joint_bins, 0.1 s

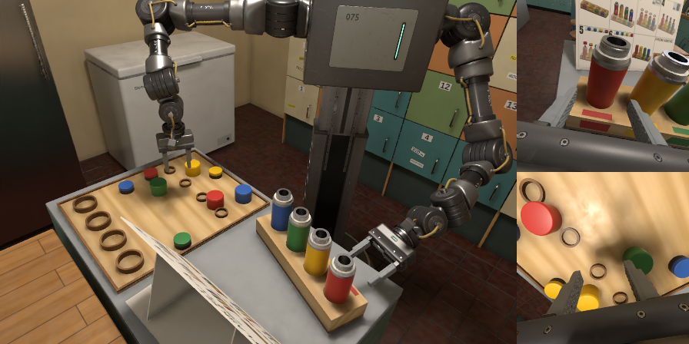R joints 85 92 -126 113 -51 -15 -101, 245 -565 890, 0 0 -100, 45 -89 0, 61. L joints 30 19 -55 77 -19 -5 33, 593 -4 880, 52 -77 -37, -83 -56 0, 74. Torso joints 856. Base. Camera 1185 -211 1550, -82 -7 -57, -11 99 3

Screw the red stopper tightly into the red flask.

123 131 127 117 135 134 101 141 128 128 128 128 128 128 128 172 128 128 128 128
